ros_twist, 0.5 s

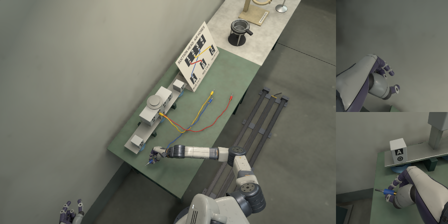R 524 90 75, -18 71 -69, 98 15 -9, 3, tips 16 33 125, 16 58 126, 7 45 63, -10 42 56, -22 41 51. L 363 433 568, 89 -30 -33, -31 -95 2, 15, tips 15 -25 124, 15 -68 125, 6 -44 74, -10 -40 66, -21 -39 60. Base. Camera 86 80 1549, 42 -14 -90, -44 -89 -7

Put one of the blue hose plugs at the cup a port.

right_twist: {linear: {x: -0.003, y: -0.033, z: 0.073}, angular: {x: 0.12, y: 0.37, z: -0.58}}
right_gripper: {position: 0.000}
right_thumb: {thumb_x: 0.000, thumb_y: 0.002, thumb_z: -0.001}
right_index: {index_x: -0.001, index_y: 0.000, index_z: -0.001}
right_middle: {middle_x: 0.000, middle_y: 0.000, middle_z: 0.000}
right_ring: {ring_x: -0.001, ring_y: 0.002, ring_z: -0.001}
right_little: {little_x: 0.000, little_y: 0.000, little_z: 0.000}
left_twist: {linear: {x: 0.000, y: 0.000, z: 0.000}, angular: {x: 0.00, y: 0.00, z: 0.00}}
left_gripper: {position: 0.015}
left_thumb: {thumb_x: 0.000, thumb_y: 0.000, thumb_z: 0.000}
left_index: {index_x: 0.000, index_y: 0.000, index_z: 0.000}
left_middle: {middle_x: 0.000, middle_y: 0.000, middle_z: 0.000}
left_ring: {ring_x: 0.000, ring_y: 0.000, ring_z: 0.000}
left_little: {little_x: 0.000, little_y: 0.000, little_z: 0.000}
cmd_vel: {linear: {x: 0.000, y: 0.000}, angular: {z: 0.000}}
